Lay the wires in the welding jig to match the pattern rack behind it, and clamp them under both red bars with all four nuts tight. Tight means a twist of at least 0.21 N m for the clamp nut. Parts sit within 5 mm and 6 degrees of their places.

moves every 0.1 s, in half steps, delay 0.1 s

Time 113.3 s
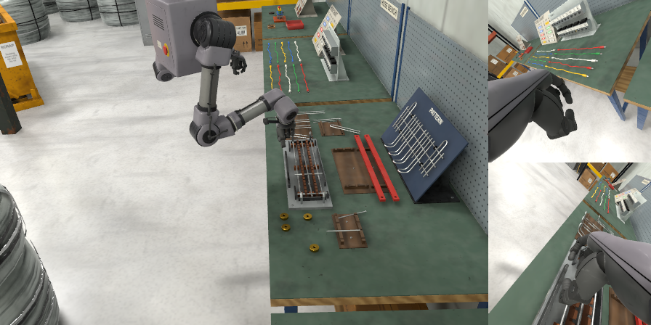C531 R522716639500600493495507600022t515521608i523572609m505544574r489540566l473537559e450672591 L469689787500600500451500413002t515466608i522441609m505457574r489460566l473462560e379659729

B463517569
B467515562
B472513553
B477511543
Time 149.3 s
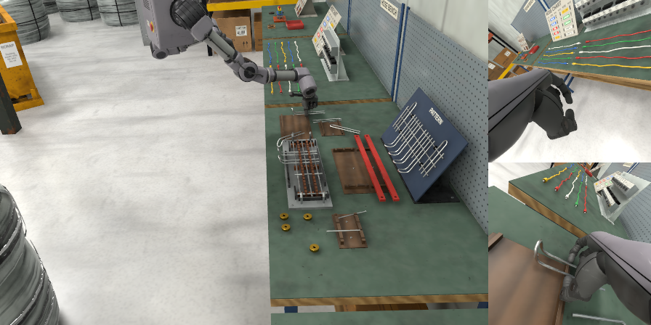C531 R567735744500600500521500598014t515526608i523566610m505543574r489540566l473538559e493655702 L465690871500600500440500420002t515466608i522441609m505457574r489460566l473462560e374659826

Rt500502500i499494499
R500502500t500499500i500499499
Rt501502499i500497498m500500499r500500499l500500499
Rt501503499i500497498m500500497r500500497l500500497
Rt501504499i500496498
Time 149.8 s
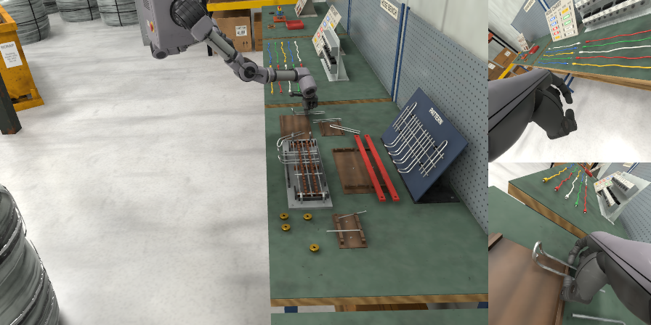C531 R567735744500600500521500598012t516526608i522563609m505543573r489540565l473538558e493655702 L465690871500600500440500420002t515466608i522441609m505457574r489460566l473462560e374659826

Rt500504499i500495498m500500497r500500497
Rm500500497r500500497l500500498
Rm500500497l500500498
Rm500500497r500500497l500500498
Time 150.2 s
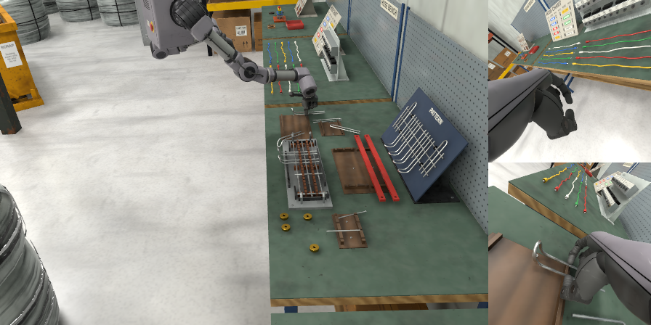C531 R567735744501600500521500598011t515527608i522563609m505543569r489540561l473538555e493655702 L465690871500600500440500420002t515466608i522441609m505457574r489460566l473462560e374659826

R500496500r500501498l500501498
R499488499m500501499l500501499
R499474499r500501500l500501500
R500460500t501504498i500494498
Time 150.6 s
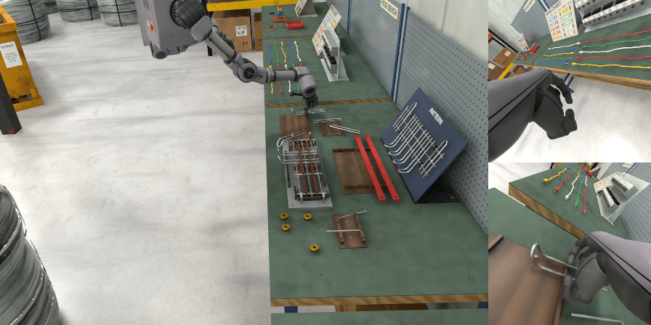C531 R567732744501600500521500598011t515527608i522562609m505544567r488541559l473539553e491657701 L465690871500600500440500420002t515466608i522441609m505457574r489460566l473462560e374659826

R501444501t501505498
R501428501t501507498i499492497
R500428500
R500434500t501509497i499491496m500500498r500500499l500500499
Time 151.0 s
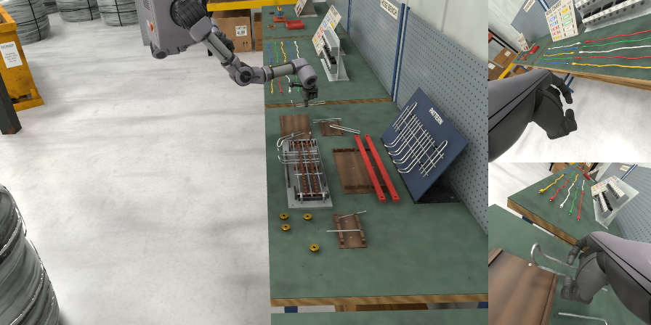C531 R567718744501600500521500598011t515527609i522562610m505544567r488542560l473539554e487660700 L465690871500600500440500420002t515466608i522441609m505457574r489460566l473462560e374659826

R500456500
R500480500t502511496i499490495m500500498r500501498l500501498
hold
Rm500501498r500501498
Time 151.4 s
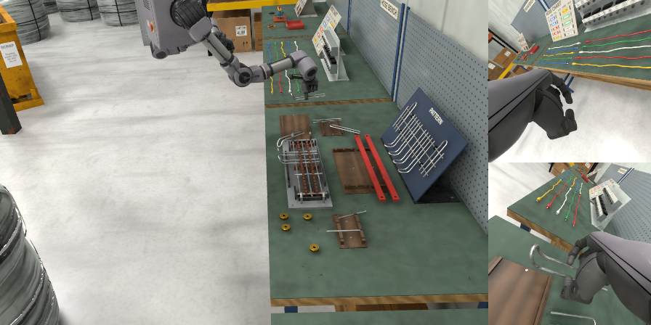C531 R567713744501600500521500598011t515527609i522561610m505544565r488542558l472540552e487660699 L465690871500600500440500420002t515466608i522441609m505457574r489460566l473462560e374659826

hold
B499497495
B496488480
B491476463
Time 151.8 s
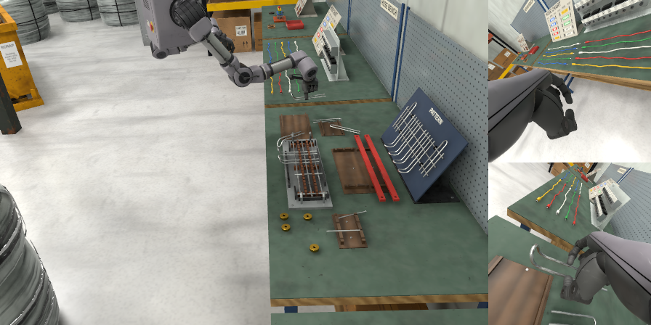C531 R567713739501600500523500597012t515527609i522561610m505545563r488543557l472540552e486660696 L468689869500600500439500421002t515466608i522441609m505457574r489460566l473462560e376659825

B488469451
B488469451
R500500500 B492477463
B496489482
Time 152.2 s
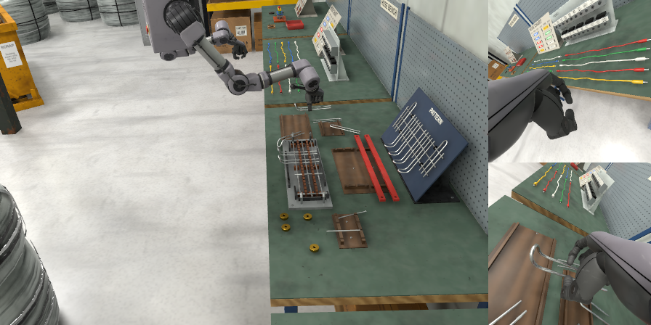C531 R567713703501600500536500593012t515527609i522561610m505545563r488543556l472540552e482660673 L486690846500600500429500430002t515466608i522441609m505457574r489460566l473462560e390660815

hold
hold
hold
hold
